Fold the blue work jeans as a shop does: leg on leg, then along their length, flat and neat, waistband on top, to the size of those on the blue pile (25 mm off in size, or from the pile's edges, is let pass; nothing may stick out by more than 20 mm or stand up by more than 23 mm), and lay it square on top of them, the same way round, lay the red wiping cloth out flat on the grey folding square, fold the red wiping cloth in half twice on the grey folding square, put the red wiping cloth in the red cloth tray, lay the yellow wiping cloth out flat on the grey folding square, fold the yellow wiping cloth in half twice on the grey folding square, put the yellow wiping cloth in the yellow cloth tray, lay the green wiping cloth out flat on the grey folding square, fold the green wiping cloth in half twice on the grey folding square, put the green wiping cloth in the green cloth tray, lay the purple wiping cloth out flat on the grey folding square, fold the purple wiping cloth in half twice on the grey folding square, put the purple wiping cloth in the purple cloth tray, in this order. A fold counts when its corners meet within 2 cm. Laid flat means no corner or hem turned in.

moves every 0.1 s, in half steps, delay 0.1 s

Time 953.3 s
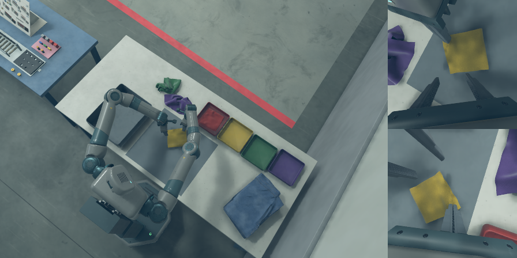C570 R504999445484596477549528582002e515954378 L471999442508599506507505400078e391925454

R501502499 L488480486
L488480486
R500502497499502499500 L488482486501500501496
R500502497 L488482486
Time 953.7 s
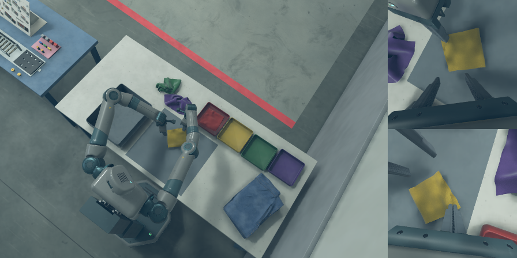C570 R504999445484596476549529582002e512955379 L469999441509599506507505400074e390922454

R500504497 L488484486
R503502497497502500500 L490484488500500500500
R500502497 L491486489500500500496
R500500497 L494488492
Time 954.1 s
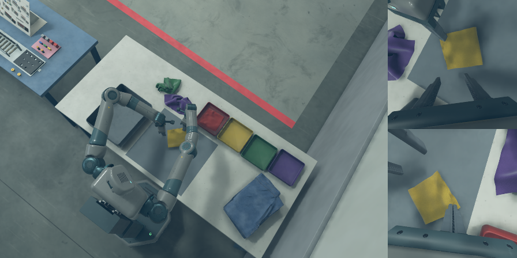C570 R505999446484595475550530581002e510956380 L467999439508599506506506400070e389920453

R500500497500502500514
R503498497500502500505 L498494496
R503498497501502499505
R501498499
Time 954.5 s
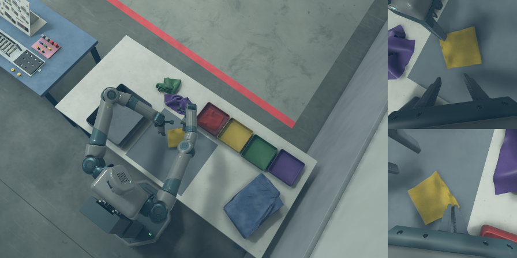C570 R505999446483595475551530580003e507958381 L466999439508599506507506400070e388919453

R503496500506500497512
R503496500507500495500
R506496503508500494506
R509496505511500494500
